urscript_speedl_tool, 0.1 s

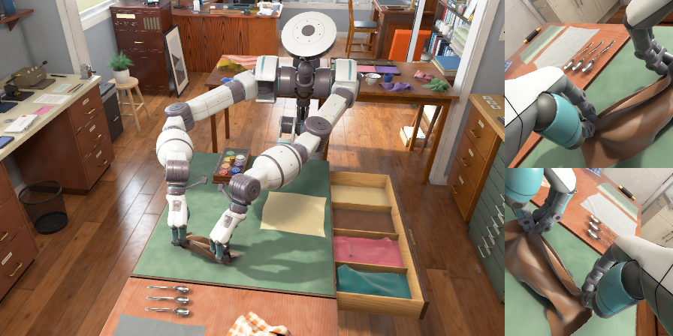R -256 1009 1064, -1 100 0, -3 0 -100, 0, tips 21 52 152, 28 70 154, 7 66 153. L -101 1009 995, 1 100 3, 51 -3 86, 0, tips 21 -57 150, 33 -68 154, 5 -67 152. Base. Camera 1849, 0 55 84, 100 0 0

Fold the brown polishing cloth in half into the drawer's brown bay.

speedl(in_tool([0.000, 0.000, 0.000, 0.00, 0.00, 0.00]), a=5) # right
rq_move(255) # right
set_thumb([0.000, 0.000, 0.000]) # right
set_index([0.000, 0.000, 0.000]) # right
set_middle([0.000, 0.000, 0.000]) # right
speedl(in_tool([0.000, 0.000, 0.000, 0.00, 0.00, 0.00]), a=5) # left
rq_move(255) # left
set_thumb([0.000, 0.000, 0.000]) # left
set_index([0.000, 0.000, 0.000]) # left
set_middle([0.000, 0.000, 0.000]) # left
set_base([0.000, 0.000, 0.00])
